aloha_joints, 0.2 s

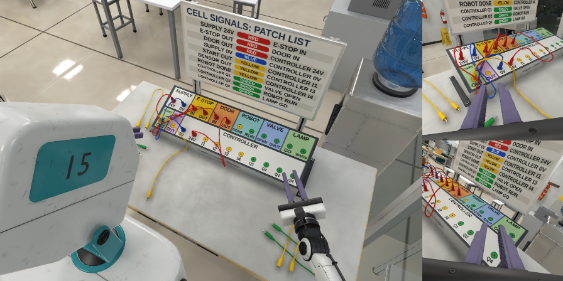R joints 91 82 -116 113 94 14 149, 571 -282 172, 85 50 -17, 52 -80 29, 23. L joints 49 91 -76 115 8 7 -107, 515 316 121, 77 -52 -37, -53 -85 8, 23. Torso joints 341. Base. Camera 15 -272 981, 55 29 -79, 47 -88 0
[0.861, 1.596, -1.320, 2.008, 0.135, 0.130, -1.861, 0.18, 1.586, 1.429, -2.027, 1.980, 1.648, 0.238, 2.605, 0.18, 0.341, 0.000, 0.000, 0.000]

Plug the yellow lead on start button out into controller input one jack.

[0.928, 1.613, -1.394, 2.072, 0.272, 0.054, -1.893, 0.18, 1.586, 1.429, -2.027, 1.980, 1.650, 0.238, 2.603, 0.18, 0.341, 0.000, 0.000, 0.000]
